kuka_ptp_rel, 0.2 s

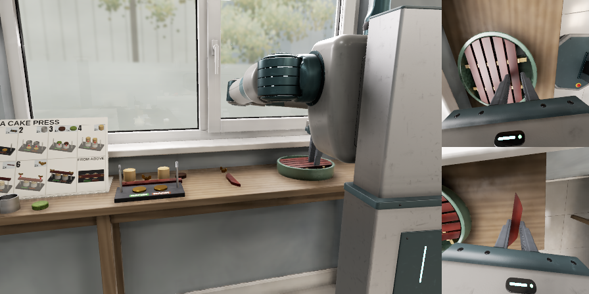R joints 74 58 -77 107 -99 91 -124, 572 -360 88, 0 0 -100, -15 -99 0, 24. L joints 84 6 -96 106 75 -88 21, 504 -80 71, 13 2 -99, -98 -17 -13, 31. Torso joints 656. Base. Camera -671 491 401, 97 -14 -21, -14 -99 0

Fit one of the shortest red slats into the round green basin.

R: PTP_REL {A1 0.07, A2 -2.93, A3 0.64, A4 4.61, A5 -0.01, A6 1.97, A7 18.37}
R: GRIP(0.0)
L: PTP_REL {A1 0.67, A2 4.61, A3 1.82, A4 4.59, A5 1.48, A6 -1.52, A7 7.52}
L: GRIP(35.8)
